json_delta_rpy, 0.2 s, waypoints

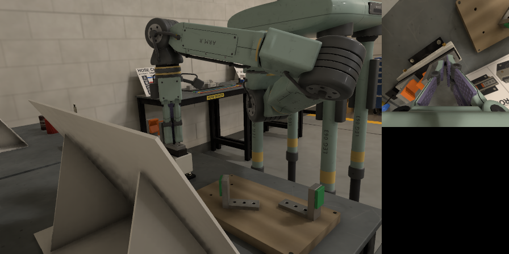R 566 -36 131, 0 0 -100, 51 86 0, 4. Base. Camera 934 523 315, -59 -77 -24, -78 62 -7

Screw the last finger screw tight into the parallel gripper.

{"arm": {"position": {"x": -0.9, "y": 0.4, "z": 0.0}, "rotation": {"roll": 0.0, "pitch": 0.0, "yaw": -15.3}, "grip": 0.00}, "base": {"forward": -0.4, "left": 0.4, "turn_left": 0.0}}
